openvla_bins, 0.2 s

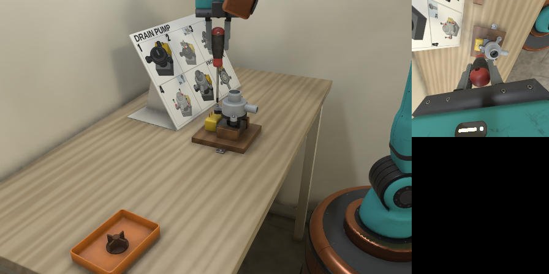R 31 -239 1002, 0 88 48, 100 1 -3, 32. Camera 526, 0 -88 -48

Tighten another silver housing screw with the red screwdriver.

127 128 128 128 76 99 50
